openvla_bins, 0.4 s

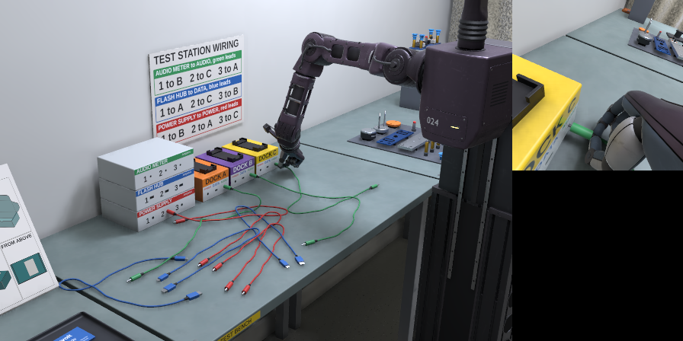R 89 -8 2136, -36 79 50, 65 -17 74, 0, tips 14 31 90, 16 44 92, 6 38 52, -8 36 47, -19 35 43. Base. Camera 1642, 1 -93 -37

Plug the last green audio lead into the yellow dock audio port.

123 128 130 128 128 128 0 128 128 128 128 128 128 128 128 128 128 128 128 128 128 128 128 128 128
